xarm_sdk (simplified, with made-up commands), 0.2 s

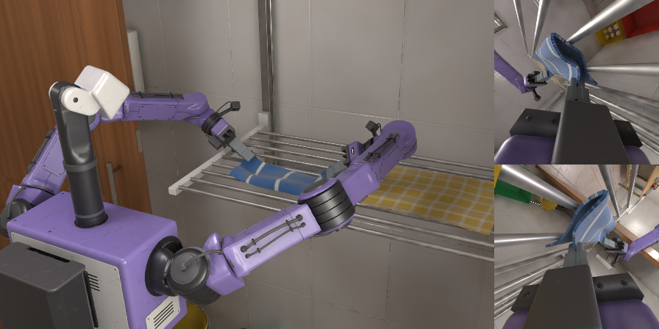R 580 -323 1195, 1 81 -59, -70 43 57, 3. L 586 -68 1196, 1 -81 -59, 70 43 -58, 3. Camera -668 -828 1847, 78 47 -42, 50 -86 -5
right.set_servo_cartesian([580.1, -323.4, 1195.1, 135.8, 34.8, -150.6])
right.set_gripper_position(27)
left.set_servo_cartesian([586.5, -68.2, 1196.3, -135.6, 34.5, 150.4])
left.set_gripper_position(29)

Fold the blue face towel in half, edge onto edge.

right.set_servo_cartesian([580.6, -325.0, 1194.9, 136.1, 34.9, -150.4])
right.set_gripper_position(13)
left.set_servo_cartesian([587.5, -66.9, 1195.0, -136.1, 34.3, 150.2])
left.set_gripper_position(16)
